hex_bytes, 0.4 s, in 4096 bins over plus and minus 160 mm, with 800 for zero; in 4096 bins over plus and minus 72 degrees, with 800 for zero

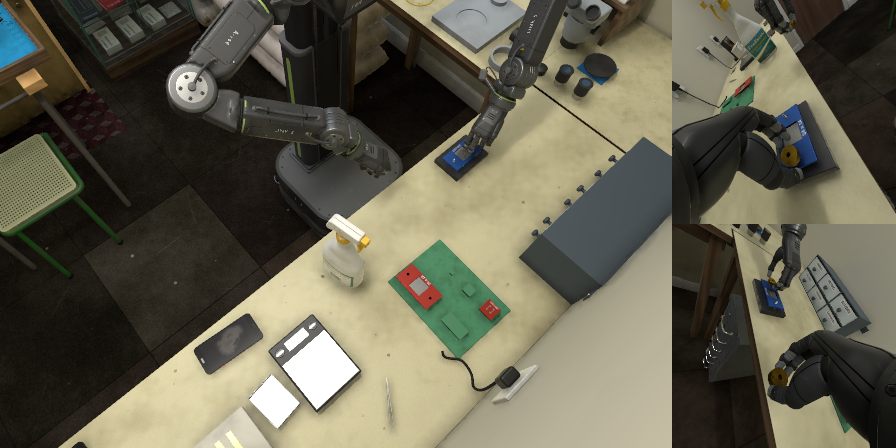R 90 995 622, 0 100 0, 100 0 -6, 18, tips 13 23 104, 19 54 105, 5 53 105, -9 36 47, -18 35 43. L 367 1033 734, 0 100 0, 59 0 81, 38, tips 12 -14 104, 20 -65 105, 5 -64 106, -8 -34 55, -18 -33 50. Base. Camera 1903, 0 90 43, 100 0 0

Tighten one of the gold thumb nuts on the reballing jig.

800800800800800800F508008008008008008008008008008008008008008008008017E87FA80F7FC6DF884800800800800800800800800800800800800800800800800800800
